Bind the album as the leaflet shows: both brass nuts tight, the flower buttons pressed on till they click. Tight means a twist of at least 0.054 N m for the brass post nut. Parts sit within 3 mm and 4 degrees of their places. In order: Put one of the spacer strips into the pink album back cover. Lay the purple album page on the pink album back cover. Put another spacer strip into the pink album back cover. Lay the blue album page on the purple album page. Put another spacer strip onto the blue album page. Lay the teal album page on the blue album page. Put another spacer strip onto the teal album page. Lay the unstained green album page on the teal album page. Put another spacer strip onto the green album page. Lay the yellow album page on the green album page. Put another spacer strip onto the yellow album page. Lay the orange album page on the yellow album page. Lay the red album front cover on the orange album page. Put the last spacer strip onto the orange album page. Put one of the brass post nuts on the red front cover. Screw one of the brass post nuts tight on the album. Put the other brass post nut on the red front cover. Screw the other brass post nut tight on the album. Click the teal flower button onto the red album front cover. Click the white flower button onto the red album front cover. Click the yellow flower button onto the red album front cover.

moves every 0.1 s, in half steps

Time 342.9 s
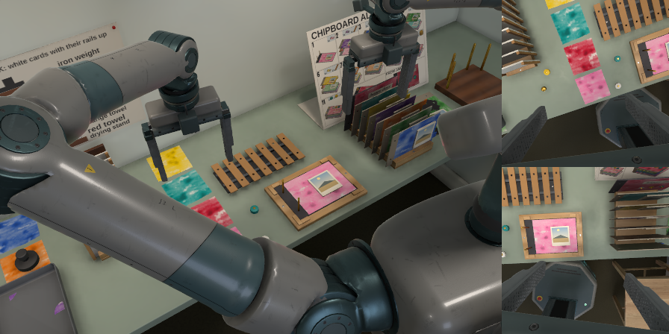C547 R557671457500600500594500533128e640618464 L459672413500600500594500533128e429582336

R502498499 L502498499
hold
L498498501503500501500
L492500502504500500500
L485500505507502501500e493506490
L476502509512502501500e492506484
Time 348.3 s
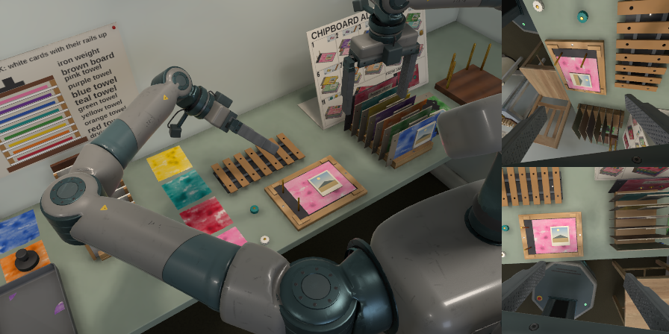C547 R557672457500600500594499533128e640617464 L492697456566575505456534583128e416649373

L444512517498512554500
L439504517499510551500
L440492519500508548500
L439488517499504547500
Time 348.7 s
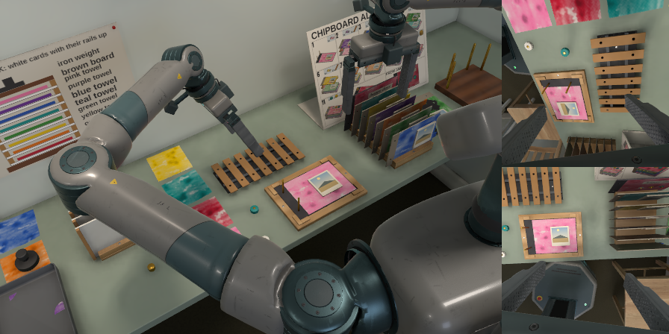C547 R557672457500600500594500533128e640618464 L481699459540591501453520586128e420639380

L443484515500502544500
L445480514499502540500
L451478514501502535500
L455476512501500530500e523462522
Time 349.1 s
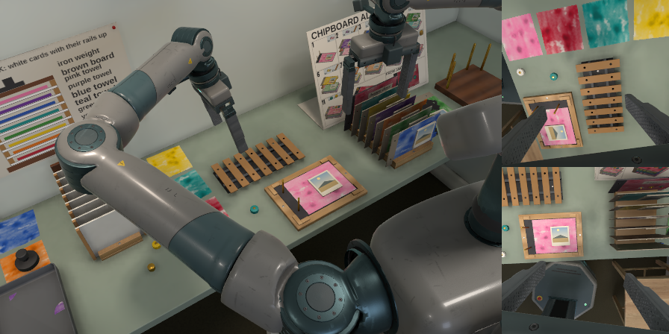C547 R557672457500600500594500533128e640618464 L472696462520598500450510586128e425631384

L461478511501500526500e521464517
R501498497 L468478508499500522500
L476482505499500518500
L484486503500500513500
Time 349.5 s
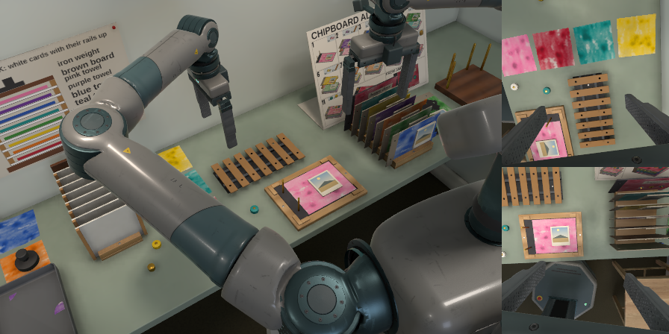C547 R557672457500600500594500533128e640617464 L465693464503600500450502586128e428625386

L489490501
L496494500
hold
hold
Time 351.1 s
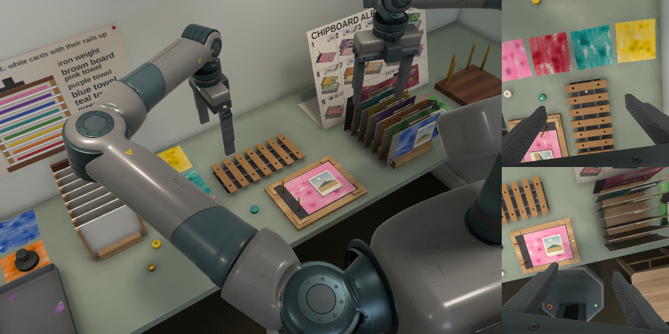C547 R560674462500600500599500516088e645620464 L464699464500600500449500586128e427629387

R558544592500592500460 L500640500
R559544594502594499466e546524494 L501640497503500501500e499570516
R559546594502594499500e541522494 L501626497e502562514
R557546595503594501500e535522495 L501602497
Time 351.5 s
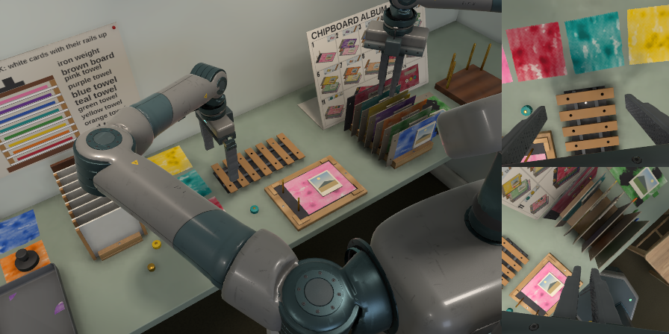C547 R570682479500600499592499461016e654624463 L464723464500600500449500586128e426641389

R558552592503592501500e530528497 L501562497
R553560586503586501500
R539572561502560499500
R521578532502532499500
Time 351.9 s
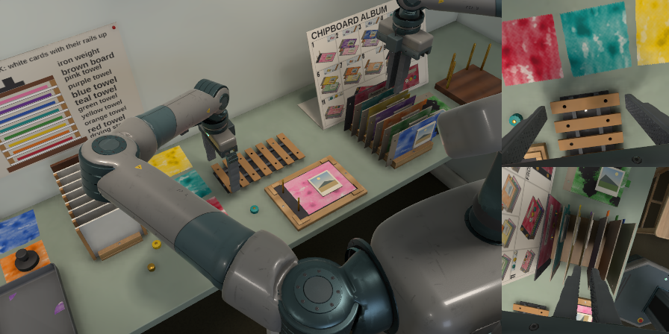C547 R579692495500600500558500419016e659630463 L464734464500600500449500586128e427645390

R507556510502512499500
R500528500
hold
hold
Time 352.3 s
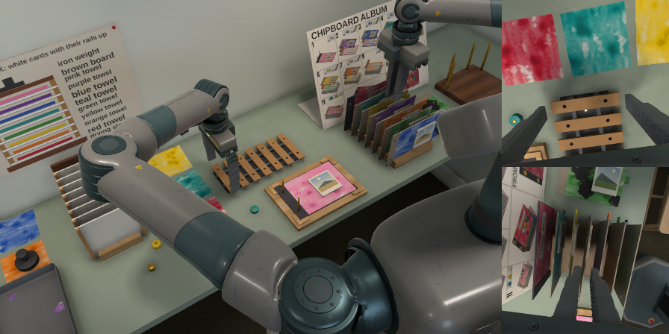C547 R581701497500600500550500414016e659633463 L464734464500600500449499586128e426645390

R501498497
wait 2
L500498500
R500496496
L499498498
hold
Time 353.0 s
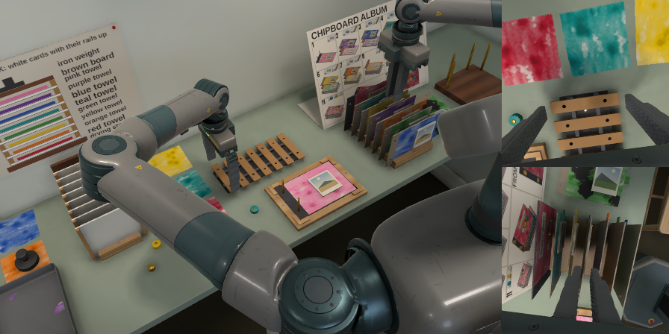C547 R581701497500600500551500414016e659633463 L463734464500600500449499586128e427645390

hold
hold
R533518520500498500500 L501510497
R560538539 L501522497499500498500
R559556537 L501528497
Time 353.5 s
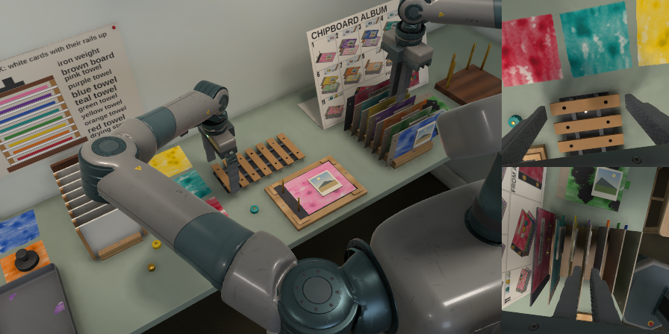C547 R585704500500600500551500414016e662635463 L463735464500600500449500586128e427646390

R533558520 L502522499
R509548505e499520503 L501514497
R501532497
R498516496
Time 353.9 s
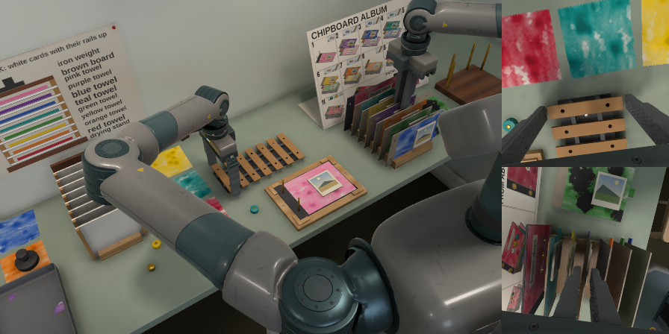C547 R589712503500600500551500414016e664639462 L464739464501600500449500586128e427648390

R501504497500500500484 L501500497500500500484
hold
hold
hold
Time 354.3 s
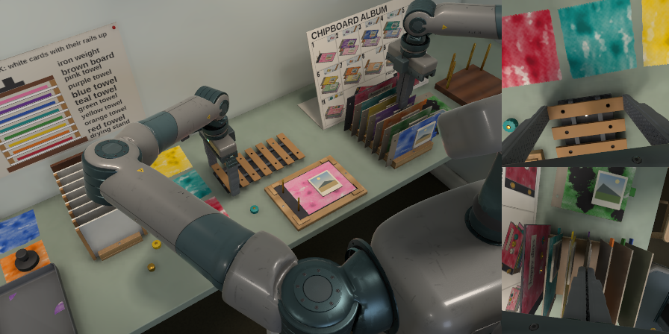C547 R589714503500600500551500414001e664640462 L464739464501600500449500586120e427648390

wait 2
R501492497 L499492498500500500504
R499464498 L499460498
R498426496 L505420497
R489388490 L531392486
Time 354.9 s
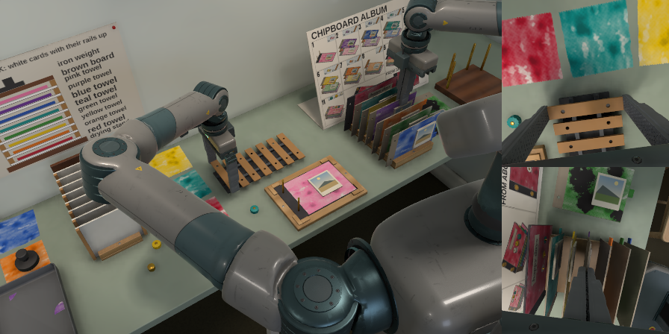C547 R589709503500600500551500414001e664638462 L464733464501600500449500586120e426645390

R479364483 L564394471e511438506
R468356479e467430500 L603426455e520450515
R463356477e460426499 L631462444
R466374478 L647490437
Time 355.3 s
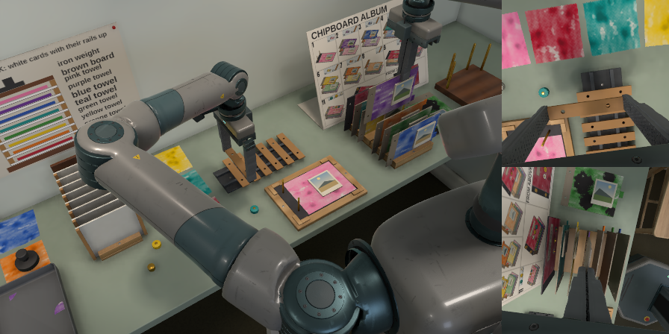C547 R585685500500600500551500414001e660626461 L479719458500600500449500586120e428636391

R471396480 L652496437
R483436486 L652498437
R492468493 L644502440
L609520454
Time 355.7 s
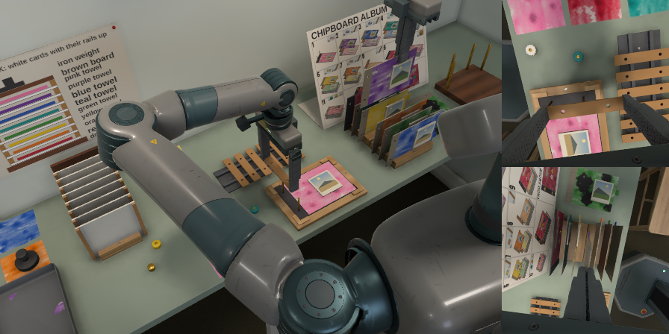C547 R581671498500600500551500414001e656619461 L505719448500600500449500586120e437634400

L568538471
L530534484
R497498497 L509520491
hold
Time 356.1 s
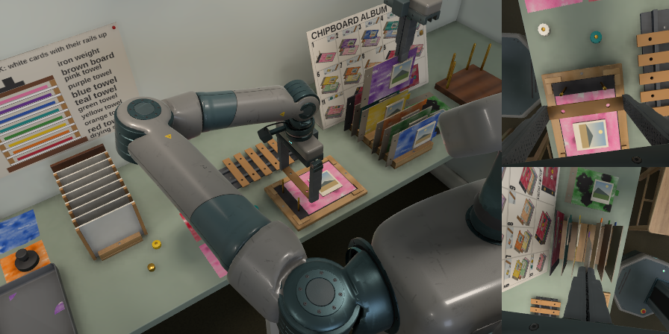C547 R581671498500600500551500414001e656619461 L514724444500600500449500586120e441637404

hold
hold
L479498488
L462500475e472496473
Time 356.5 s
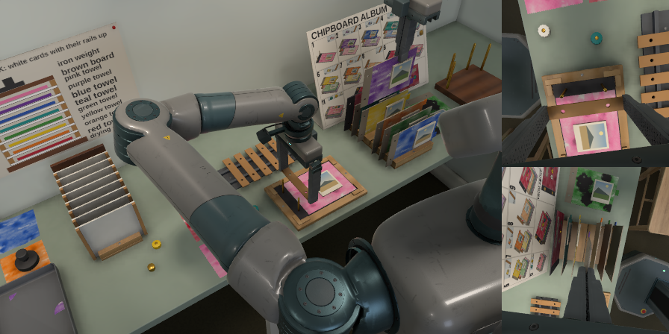C547 R581671498500600500551500414001e656619461 L512725443500600500449500586120e440637404

L462502475
L480504485
L493508494
R501500493496502502500 L499514498
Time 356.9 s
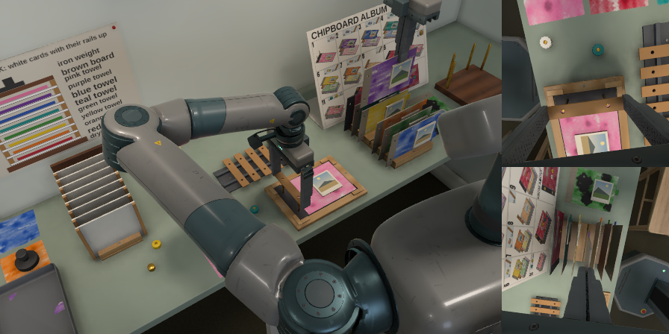C547 R581671498500600500551500414001e656619461 L508726441501600500449500586120e437637400

R506508469481514507500 L499526498
R509514439463528510500 L499538498
R514518410443540515500 L501548497
R513520395433548517500e548550495 L502552499
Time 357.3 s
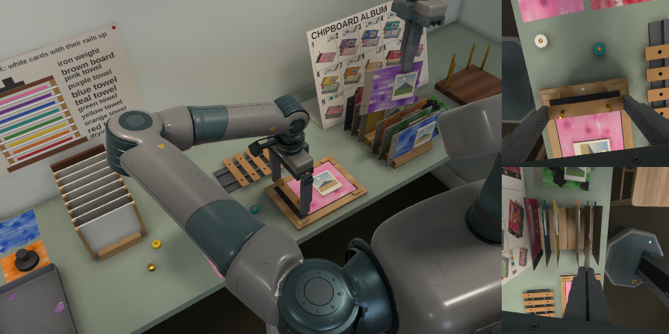C547 R582674487492597477537482409001e660623461 L508733441500600500449501586120e437641401

R514520388427552518500e563558489 L501544497
R514518386425554519500e575564481 L499530498
R513516389425554519500e584572472
R512516391423554520500e593578462 L499504498500500500515
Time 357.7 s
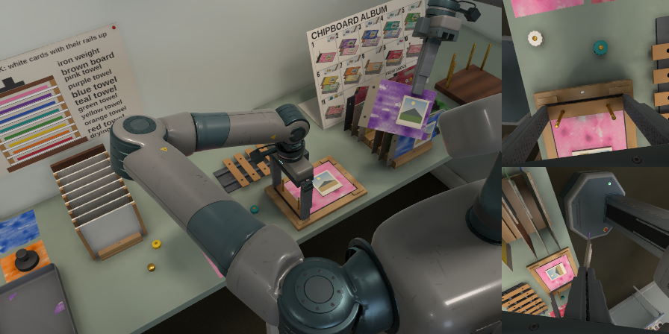C547 R584677470472580448514450415001e673633457 L508738441500600500449500586120e437645402

R509518395423554520500
R503522397423554520500 L501498497
R498530400425554519500 L507466497499506498500
R490540401425554519500 L514428496499512498500
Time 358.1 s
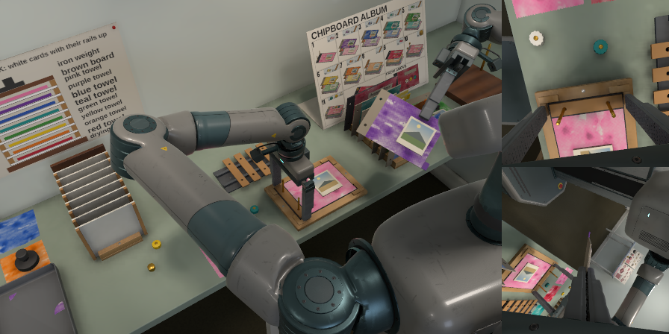C547 R585682453444547432499417444001e691647447 L509737441500600500450500586128e437644402

R482554403425554519500 L519382498500516500500
R474566406427554518500 L522360496500520500500e514414498
R473568418435548517500 L527348496500524500500e521404497
R476562434447540513500 L535350495500530500500
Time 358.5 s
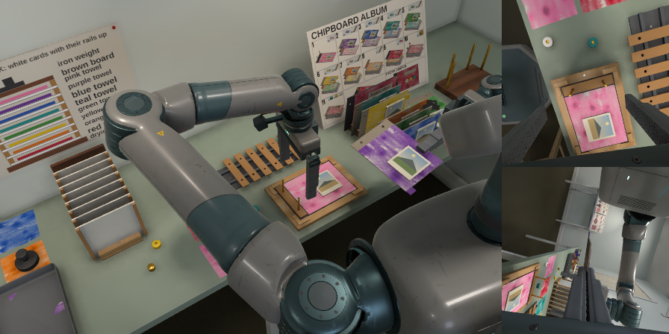C547 R581694435418508443498401489001e705660433 L513711441500600500462500592128e439630401

R485540458467526509500 L556364496500548500500
R493520479484512503500 L577386495498566501500
L597420495498582501500
L609454494500592500500
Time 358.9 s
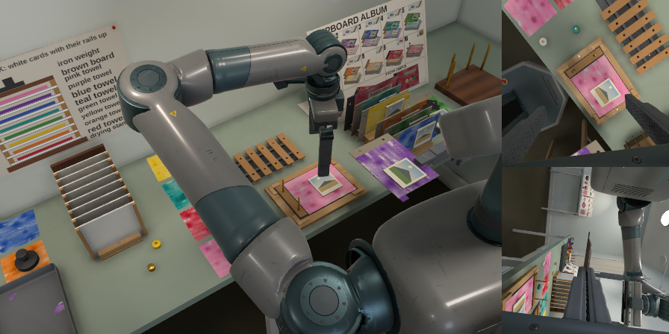C547 R580698432414500449500400500001e707665429 L527692441500600500502500600128e448619405

L614482494500596500500
L615498491500596500500e592514561
L616504493500596500500e597516559
L613506492500596500500e597516552
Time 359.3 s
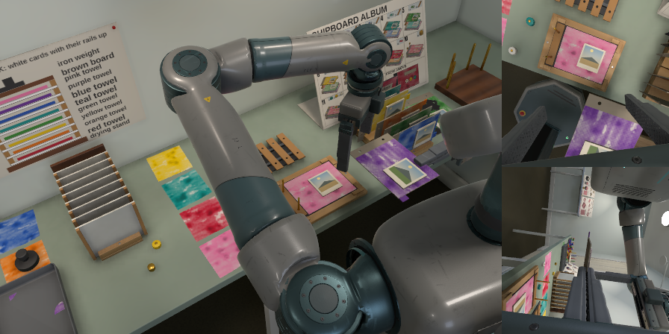C547 R580698432414500449500400500001e707664430 L548692440499600499557501582128e464620415

L603506494501588497500
L588506495501576497500
L557504496502548499500
hold
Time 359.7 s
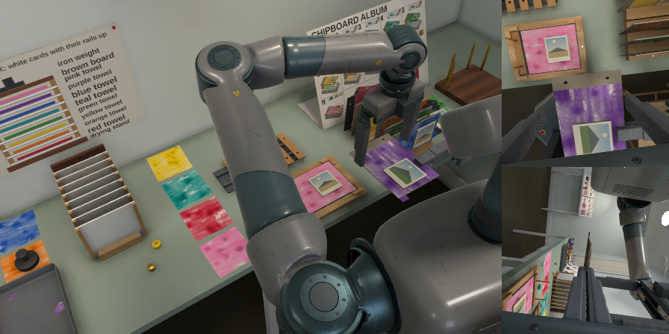C547 R580698432414500449500400500001e707664430 L561693439500600500585501553128e478623422

hold
hold
L498498496499500498500
hold
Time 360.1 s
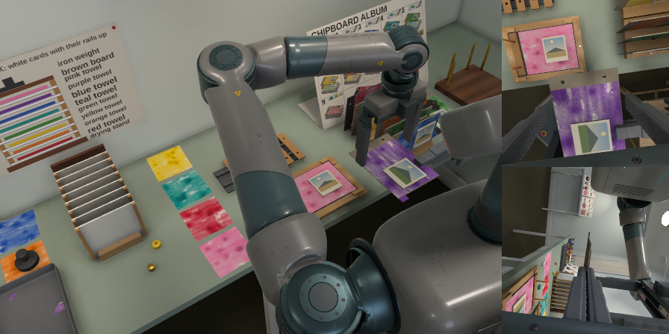C547 R580697432414500449500400500001e707664430 L562693439500600500586500551128e479623423

R498498496
hold
hold
L500510500
L502522504
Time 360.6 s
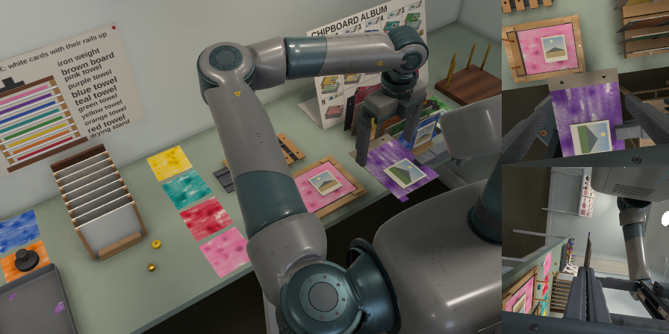C547 R580697431414500449500400500001e707664430 L562694439500600500586500551128e479624423

L502530504
L501528502
L499518498
L500510496
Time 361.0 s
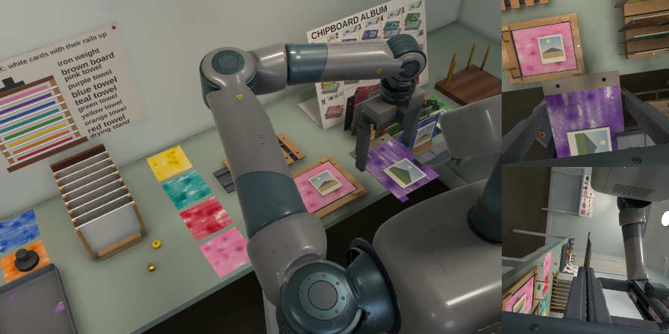C547 R580698431414500449500400500001e707664430 L563698440500600499586500551128e479627424

hold
L498500496502500499484
hold
hold
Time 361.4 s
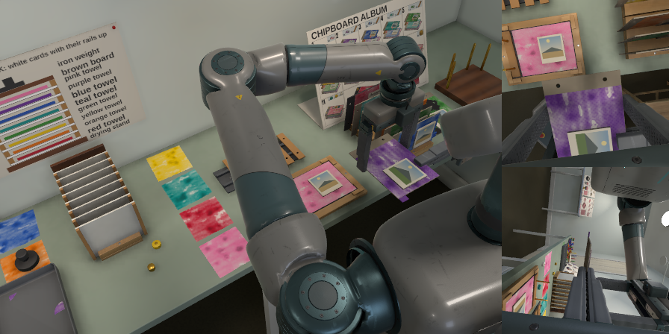C547 R580697431414500449500400500001e707664430 L563699440500600500586500551119e479627424

L499498498500500500500
hold
hold
R498498496500500500515 L499498498500500500504
hold
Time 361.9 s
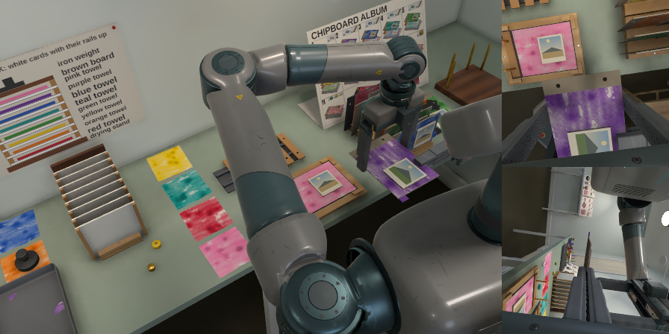C547 R580697432414500449500400500001e707664430 L563699440500600500586500551119e479627424

hold
hold
R503498501
R526498514
R554494532504498498500 L492498497
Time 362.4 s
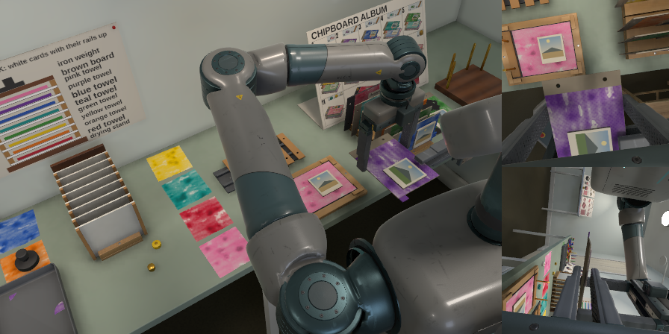C547 R581697432414500449500400500016e708664429 L563699440500600500586500551119e479627424

R568478548520486495500e505472497 L462500498500496500500
R563460557538472491500e489460520 L428504500500486500500
R537444556557458485500 L408516507500458500500
R514438551567450483500 L408528511500430500500
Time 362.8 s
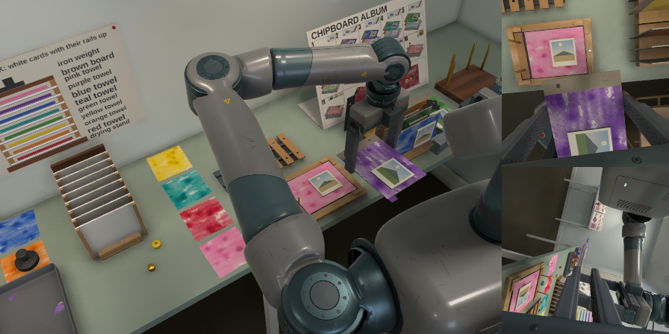C547 R592692442422514439497402481016e707658430 L553700441500600500581500559119e470628420

R502446547572448480500 L419536515500410500500e442506474
R500462548572446480500 L429538517500402500500e447508476
R501486550572446480500 L433536517500400500500
R500506553574446479500 L434538519502400499500
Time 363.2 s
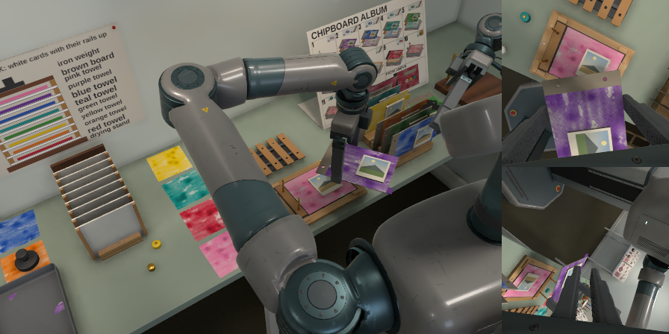C547 R593685451446550432499419441016e696649443 L540707444500600499536500593119e460629416

R497524556575446481500 L431540518500400500500
R499536560575446481500 L433540517500402500500
R500544562573446482500e437456540 L435542517500404500500
R499546564572448480500e444458532 L441548516501410502500
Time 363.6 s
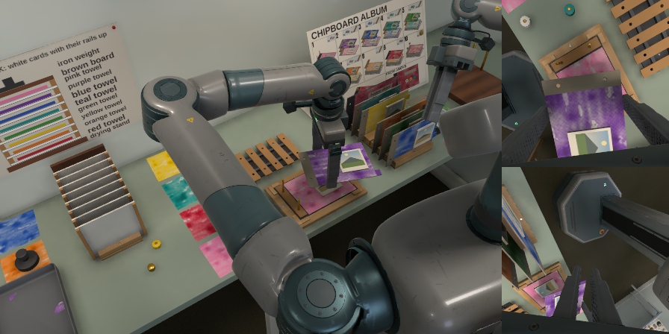C547 R593691461473582449516452414016e684642452 L528714448500600499477501597119e452633412

R500544566574448479500e449466528 L458556510501436502500
R498540567572448480500e456478525 L476560505503466501500
R496534563567452483500e464482519 L491544500502488499500
R494528553558460487500 L497522499
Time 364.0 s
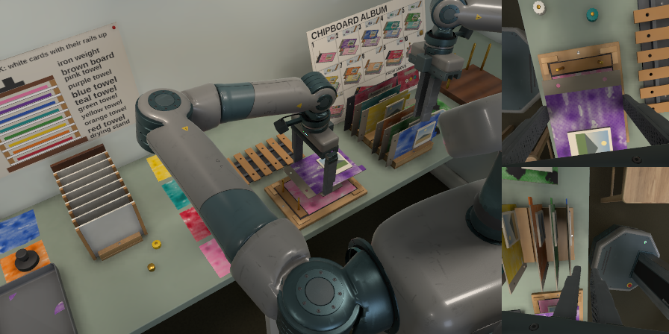C547 R593698472493598479538483409016e676636456 L523723449500600500450500587119e449638411

R495516533538474491500
R498504514
hold
hold
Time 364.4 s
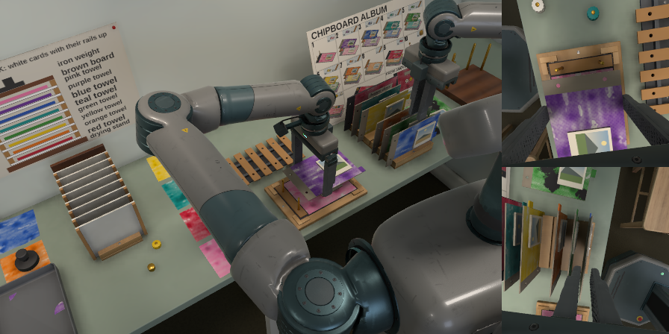C547 R592701478500600500551500414016e675635457 L523725449500600500449500586119e449639411

hold
L478498486
L462498475
L463500477
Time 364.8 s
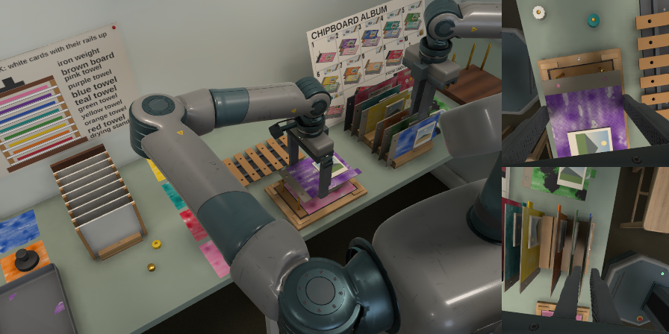C547 R592701478499600500551500414016e675635457 L519725447500600500450500586119e446639409

L480502485
L493508494
L499514498
L502524499e508514507
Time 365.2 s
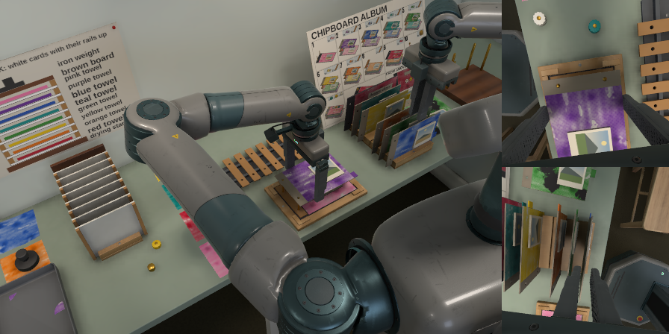C547 R592701478499600499551500414016e675635457 L517727446500600500450500586119e444640407

L501536497e508518507
L499546498
L499550498
L499540498
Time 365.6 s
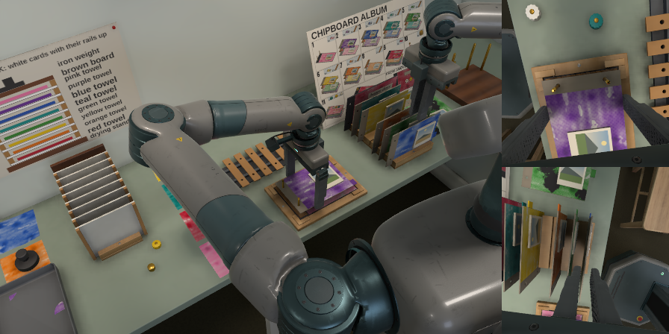C547 R592701478500600499551500414016e675636457 L518735446500600500450500586119e445644408

L499528498
hold
L498504496500500500514
hold
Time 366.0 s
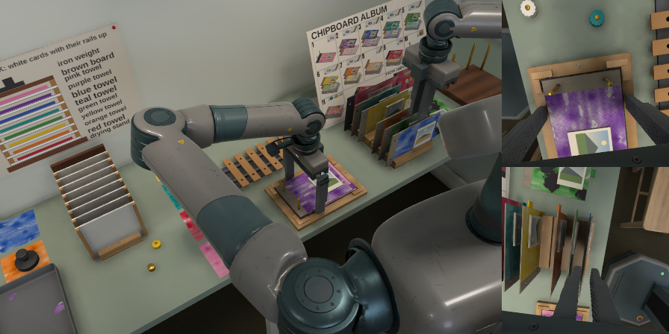C547 R592701478500600499551500414016e675636457 L518738446500600500450500586128e445646408

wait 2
L499492498
L499462498
L496428500
L481400507
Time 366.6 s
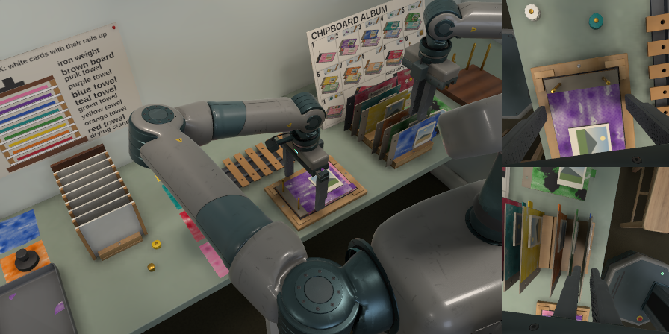C547 R592701478500600499551500414016e675636457 L517733446500600500450500586128e444643408

L460396518
L424436535
L392484552e459498464
L371520559e456518463
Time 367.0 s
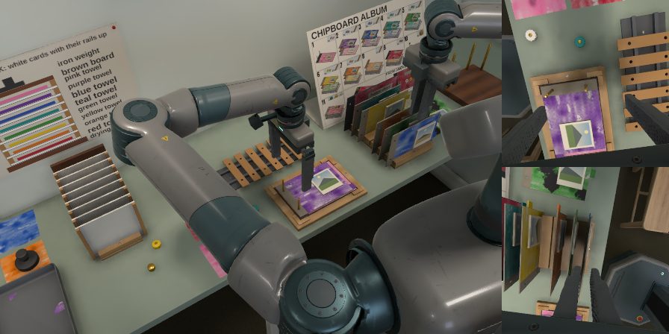C547 R592701478499600500551500414016e675636457 L506720452500600500450500586128e439637402

L365532564e463524468
L366540564
L372546561
L389552551
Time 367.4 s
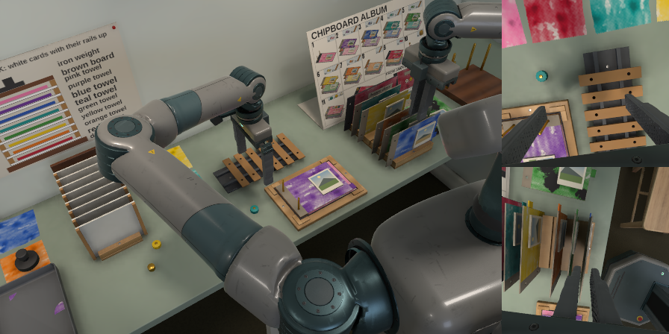C547 R592701478500600500551500414016e675636457 L483727463501600499450501586128e433642397

R499498498 L413550540
L446536522
L476516511
hold
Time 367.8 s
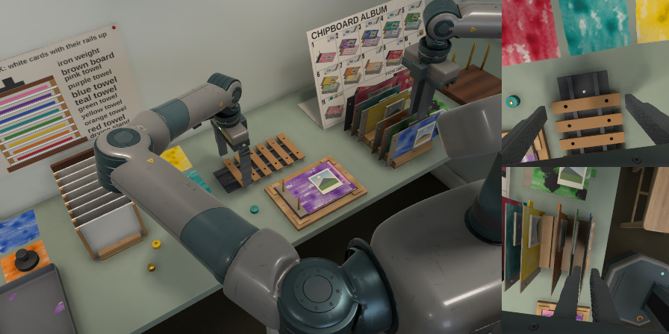C547 R592701478500600500551500414016e675636457 L472734469501600499450501586128e431647396

hold
hold
hold
hold
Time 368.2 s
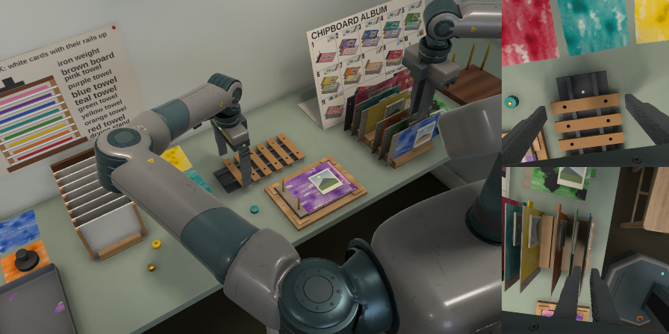C547 R592701478500600499551500414016e675636457 L471734469500600500450500586128e432647396

R533518518 L501510497
R562538535502498499500 L501520497
R562554535 L501526497
R535556519 L502520499
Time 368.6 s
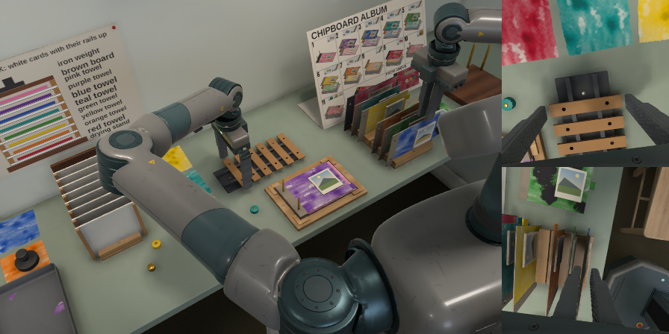C547 R599707482500600500552500414016e680639454 L472737469500600500450500586128e432648396

R511546504 L499514498
R499532498
R498516496
R499506498500500500484 L499500498500498500484
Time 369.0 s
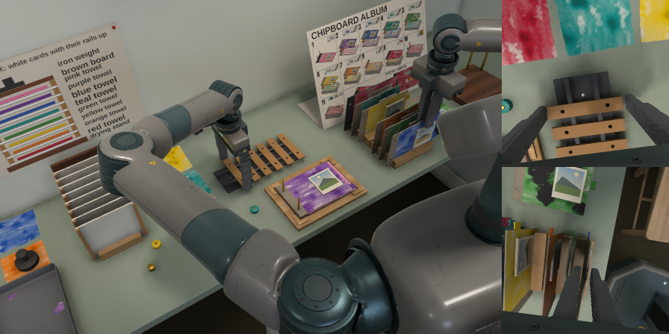C547 R601714483500600500552500414016e681643454 L471739469500600500450500586128e432649396

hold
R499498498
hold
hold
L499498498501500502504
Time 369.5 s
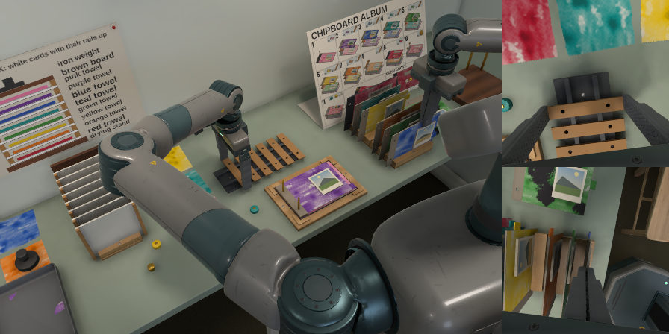C547 R601714483500600500551500414001e681643454 L472739469500600500449501586120e432650396

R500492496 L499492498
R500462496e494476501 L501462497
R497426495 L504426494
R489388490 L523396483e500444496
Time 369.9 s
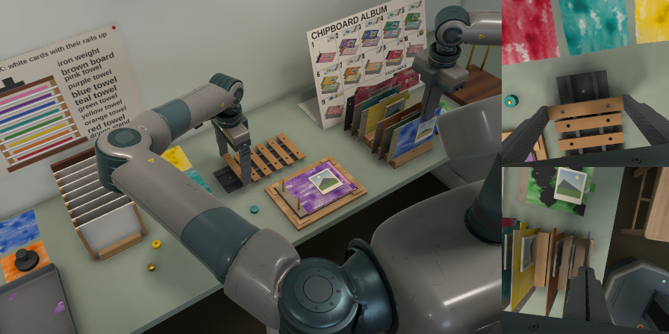C547 R600707483500600500551500414002e681640454 L472732469499600500449500586120e432647396

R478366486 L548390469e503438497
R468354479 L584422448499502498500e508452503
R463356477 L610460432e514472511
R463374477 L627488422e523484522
